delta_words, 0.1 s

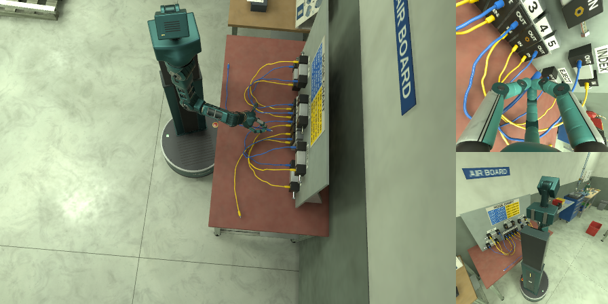R 260 1935 760, 81 53 -24, 2 -43 -90, 1, tips 0 -10 153, 5 3 151, -9 5 153. Base. Camera 2122, 3 95 30, 100 -3 0

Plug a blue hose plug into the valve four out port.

R right 10 down 1 away 8 tipaway 1 ccw 3 close 1t500508496i495497497m510494495 B500500500
